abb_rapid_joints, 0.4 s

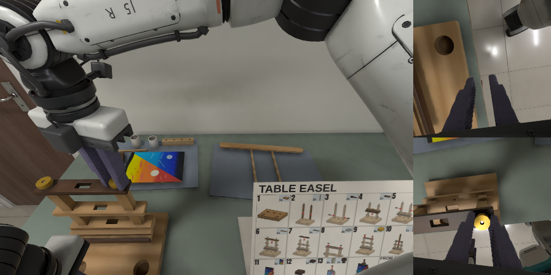R joints 125 -3 -110 80 -51 78 107, 412 75 1087, 0 1 -100, -57 -82 -1, 24. L joints 96 51 -112 140 -101 76 -20, 280 180 900, 0 0 -100, -94 34 0, 24. Torso joints 398. Base. Head -20 40. Camera 150 -29 1377, 72 -26 -64, -34 -94 0
T_ROB_R: MoveAbsJ [124.9,-3.2,-109.9,79.6,-50.9,77.8,107.2], vmax, fine, tool0;
T_ROB_R: g_MoveTo 24.3;
T_ROB_L: MoveAbsJ [95.7,50.9,-112.3,139.8,-101.4,75.8,-20.2], vmax, fine, tool0;
T_ROB_L: g_MoveTo 23.5;
Set_torso [398.3];
Set_base [0.0,0.0,0.0];
Set_head [-20.0,40.0];

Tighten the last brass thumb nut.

T_ROB_R: MoveAbsJ [130.2,-5.8,-116.5,79.4,-43.0,73.9,147.7], vmax, fine, tool0;
T_ROB_R: g_MoveTo 38.3;
Set_head [-19.9,40.0];
